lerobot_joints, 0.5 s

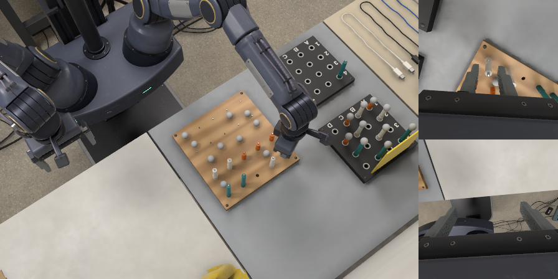R joints -11 4 4 94 -20 87 16, 385 -225 1059, 0 0 -100, 0 -100 0, 110. L joints -2 51 -10 54 -13 74 25, 624 265 873, -1 0 -100, 43 -90 0, 32. Torso joints 430. Base. Camera 939 -141 2063, -36 19 -92, 56 83 -5
{"right_j1.pos": -10.6, "right_j2.pos": 4.1, "right_j3.pos": 3.8, "right_j4.pos": 94.2, "right_j5.pos": -19.7, "right_j6.pos": 87.1, "right_j7.pos": 16.4, "right_grip.pos": 100, "left_j1.pos": -2.5, "left_j2.pos": 51.2, "left_j3.pos": -10.1, "left_j4.pos": 54.2, "left_j5.pos": -12.7, "left_j6.pos": 74.2, "left_j7.pos": 25.1, "left_grip.pos": 29, "t1.pos": 429.9, "forward.pos": 0.0, "left.pos": 0.0, "turn_left.pos": 0.0}

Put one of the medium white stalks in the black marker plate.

{"right_j1.pos": -10.6, "right_j2.pos": 4.1, "right_j3.pos": 3.8, "right_j4.pos": 94.2, "right_j5.pos": -19.7, "right_j6.pos": 87.1, "right_j7.pos": 16.4, "right_grip.pos": 100, "left_j1.pos": -1.7, "left_j2.pos": 52.5, "left_j3.pos": -10.2, "left_j4.pos": 56.1, "left_j5.pos": -12.6, "left_j6.pos": 70.9, "left_j7.pos": 25.2, "left_grip.pos": 0, "t1.pos": 430.0, "forward.pos": 0.1, "left.pos": 0.0, "turn_left.pos": 0.0}
